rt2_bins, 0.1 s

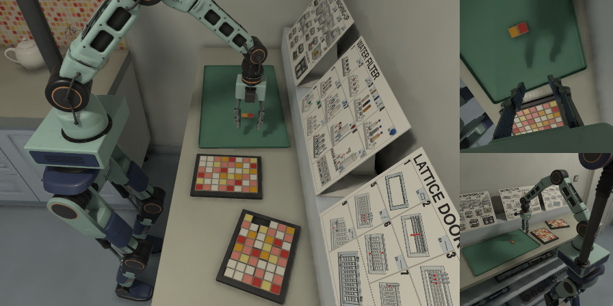R 529 159 90, 0 -1 -100, 100 -6 0, 59. Base. Camera 515 -697 835, -4 69 -73, 100 7 1

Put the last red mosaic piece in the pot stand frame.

0 128 145 126 127 128 130 147 128 128 128
